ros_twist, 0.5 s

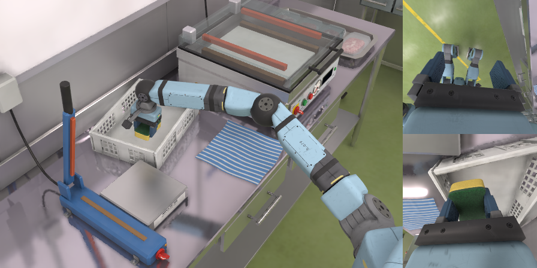R 614 -832 997, 9 -6 -99, 85 -52 11, 49. L 575 -14 1071, 0 0 -100, 0 -100 0, 94. Camera 609 420 2071, -11 -74 -66, -99 15 1

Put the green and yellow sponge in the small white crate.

right_twist: {linear: {x: 0.023, y: -0.066, z: -0.013}, angular: {x: 0.00, y: 0.00, z: 0.00}}
right_gripper: {position: 0.045}
left_twist: {linear: {x: 0.000, y: 0.000, z: 0.000}, angular: {x: 0.00, y: 0.00, z: 0.00}}
left_gripper: {position: 0.094}
